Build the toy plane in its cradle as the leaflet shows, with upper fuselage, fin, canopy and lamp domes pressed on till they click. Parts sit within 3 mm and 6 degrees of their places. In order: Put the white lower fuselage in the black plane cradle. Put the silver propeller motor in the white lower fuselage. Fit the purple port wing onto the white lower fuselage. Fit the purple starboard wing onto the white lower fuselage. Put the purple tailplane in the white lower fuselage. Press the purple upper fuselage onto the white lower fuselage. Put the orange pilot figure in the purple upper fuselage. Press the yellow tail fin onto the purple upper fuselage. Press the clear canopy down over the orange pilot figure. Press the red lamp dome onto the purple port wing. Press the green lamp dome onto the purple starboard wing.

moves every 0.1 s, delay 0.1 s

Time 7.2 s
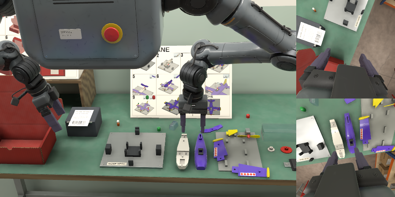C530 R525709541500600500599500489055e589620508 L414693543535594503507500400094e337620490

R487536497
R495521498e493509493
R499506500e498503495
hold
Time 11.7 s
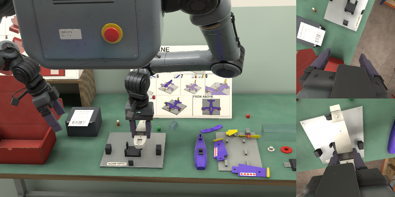C530 R479717550500600500599500489043e552635534 L414693543535594503507500400094e337620490

R484514499
R496510500e496504494
R500506501e500503493
R500503500
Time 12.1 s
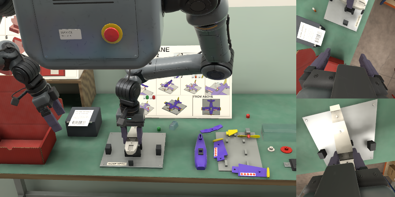C530 R473723550500600500599500490043e545637535 L414693543535593503507500400094e337620490

R500501500
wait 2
R500500500
hold
R500501499500499500500
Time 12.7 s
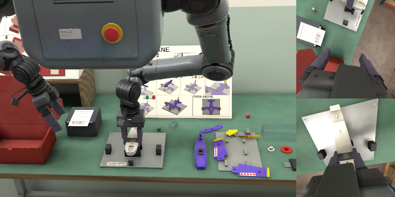C530 R473723550500600500599501490043e545637534 L414693543535593503507500400094e337620490

R500501498
R500501498
R500502499
R500503500
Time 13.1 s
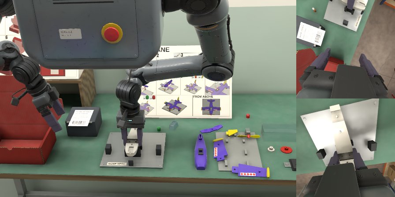C530 R473724549499600500600501491043e545638534 L414693543535593503507500400094e337620490

R500503500
R500504500
R500504500
R500504500
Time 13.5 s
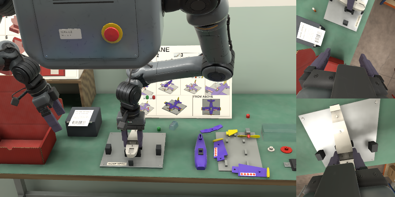C530 R473726549500600500600500491043e545638533 L414693543535593503507500400094e337620490

R500505500
R500505500
R500505500
R500504500
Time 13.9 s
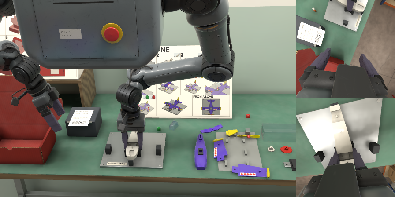C530 R473728549500600500600500491043e545638533 L414693543535593503507500400094e337620490

R499502500
hold
hold
hold
R500500500500500499515
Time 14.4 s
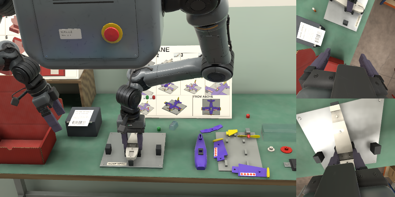C530 R473729549499600500600501491043e545638533 L414693543535593503507500400094e337620490

R500500500500500499512
hold
hold
hold
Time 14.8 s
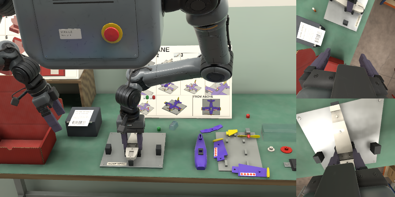C530 R473729549500600500600500491044e544638533 L414693543535593503507500400094e337620490

hold
hold
hold
R500488500
R502476500
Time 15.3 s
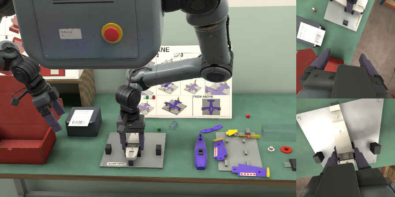C530 R473728549500600500600500491055e544638533 L414693543535593503507500400094e337620490

R509478502
R518485503500500500476
R530489505499500500500e526490501
R541492507
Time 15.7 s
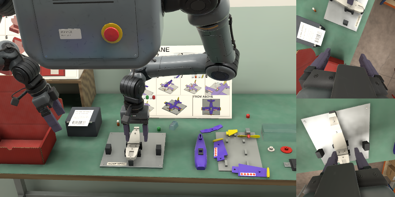C530 R479719550500600500600500491055e549637533 L414693543535593503507500400094e337620490

R546493509
R548495508
R548497508499500500500
R548497508
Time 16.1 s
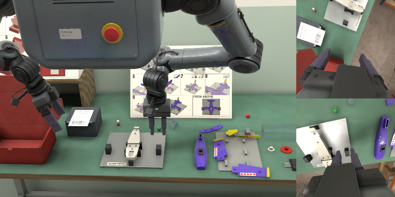C530 R500716554500600499600500491031e565631531 L414693543536593503507500400094e337620490

R548498509
R549499509
R550499509499500500500
R550499509e526478489
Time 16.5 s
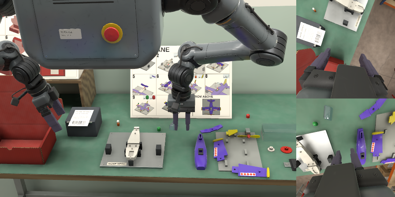C530 R521715559500600498600500491031e580623524 L414693543536593503507500400094e337620490

R549500510
R549501509
R549502508
R549503508499500500500
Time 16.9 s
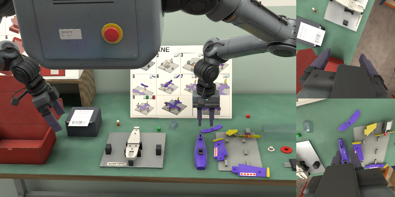C530 R543716564500600498600500491031e590614519 L414693543536593503507500400094e337620490

R549503510
R548504510
R548506509
R548507509500500500500
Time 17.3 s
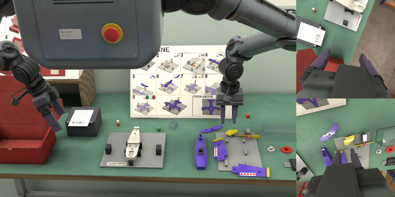C530 R565717568500600497600500491031e595608516 L414693543535593503507500400094e337620490

R542510508
R534513505499500500500
R518509503
R505503501
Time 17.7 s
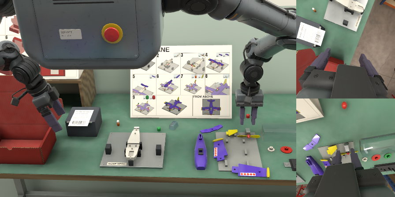C530 R582722571499600496600500491031e595607516 L414693543535593503507500400094e337620490

hold
hold
hold
hold
R500510499503500500500e500501499
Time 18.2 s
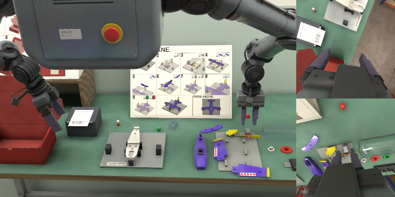C530 R583722572500600496600500491031e595608517 L414693543535593503507500400094e337620490

R500520498504500499500
R500519498503500499500
R499512500
R500507500
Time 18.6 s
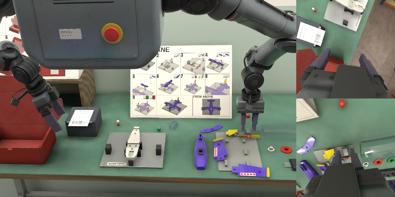C530 R582729571500600500600500491031e594610516 L414693543535593503507500400094e337620490

R500505500
hold
hold
R500500500500500500469
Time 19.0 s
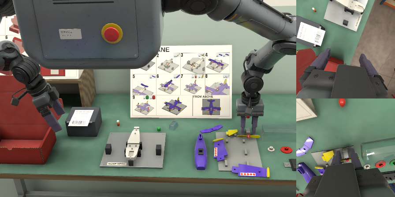C530 R582731571500600500600500491031e593611516 L414693543535593503507500400094e337620490

hold
R500500500
hold
hold
hold
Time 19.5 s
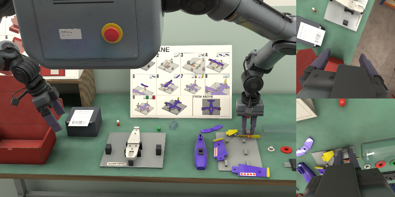C530 R582731571500600500600500491016e593611516 L414693543535593503507500400094e337620490

hold
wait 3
R500488500
R499477500
R493477498
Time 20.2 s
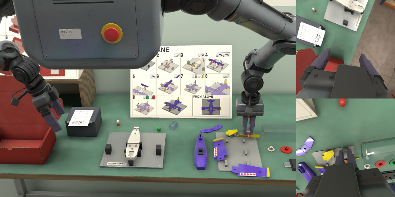C530 R582729571500600500600500491015e594610516 L414693543535593503507500400094e337620490

R483483495
R469486491
R459487489
R454490487
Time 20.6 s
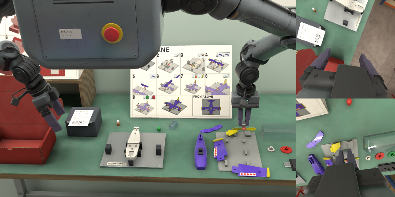C530 R575720569500600500600500491015e597606513 L414693543536593503507500400094e337620490

R451492486e497505503
R450493486
R451494486
R451496485
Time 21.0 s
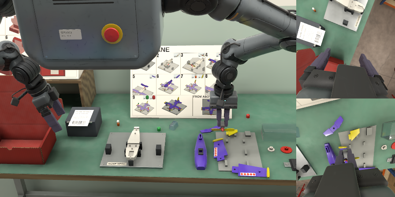C530 R553716562500600501600500491015e596608513 L414693543535593503507500400094e337620490

R450497485
R450497486
R450497486
R450498486e477520514
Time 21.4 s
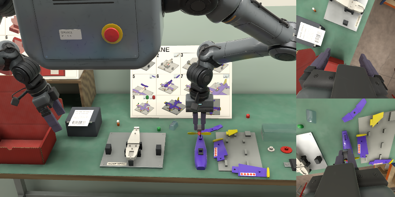C530 R531714555500600500600500491015e589616517 L414693543535593503507500400094e337620490

R450500486e473521516
R450500486e469523515
R450500486e466523514
R450501486e463521516
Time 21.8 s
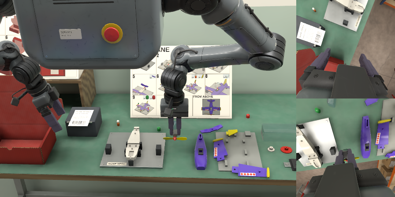C530 R509714548500600500600500491015e577626523 L414693543535593503507500400094e337620490

R450501487e461515523
R450502487e459509528
R451505487e457507524
R457510487500499500500e461509512
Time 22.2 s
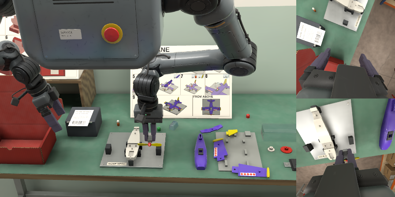C530 R487714542500600500600500491015e559633532 L414693543535594503507500400094e337620490

R465513489e469511502
R481512493e484509496
R495508498e497506493
R501505500
